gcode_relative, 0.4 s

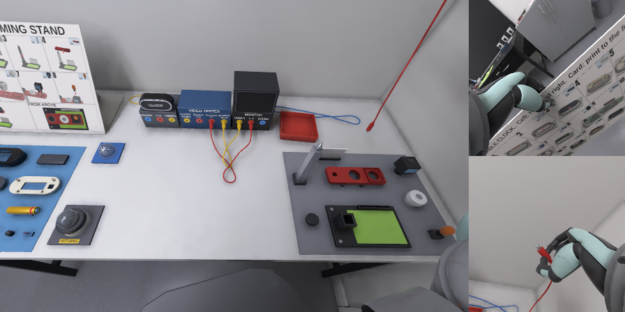R 511 -443 1294, 43 0 -90, 75 -56 36, 2, tips 15 29 90, 15 48 91, 5 38 52. L -128 631 768, 0 -1 -100, 0 -100 1, 0, tips 13 -38 104, 17 -48 105, 3 -48 105. Base. Head -14 46. Camera 152 -21 1321, 55 -17 -82, -24 -97 4

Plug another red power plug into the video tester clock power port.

T1 G91 G1 X-0.5 Y-1.5 Z-0.6 A0.0 B0.0 C0.0 S0.0
T2 G91 G1 X-0.2 Y-0.8 Z0.8 A0.1 B0.0 C0.0 S0.0
M100 (base) 5.0 32.9 -0.1
